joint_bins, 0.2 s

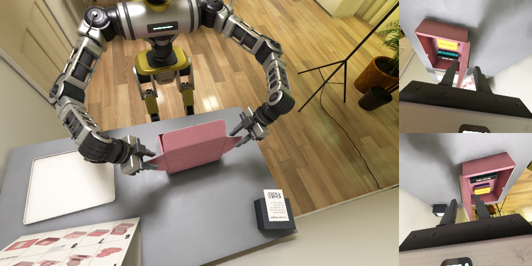R joints 67 34 -50 72 90 -89 -60, 555 -156 198, 4 54 -84, -100 1 -5, 39. L joints 76 38 -67 70 102 -82 -62, 559 160 200, 4 -54 -84, 100 0 4, 40. Torso joints 393. Base. Camera 799 -104 801, -44 20 -87, 31 95 6

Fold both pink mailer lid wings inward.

128 128 128 127 128 128 128 91 128 127 128 127 128 128 128 92 128 128 128 128
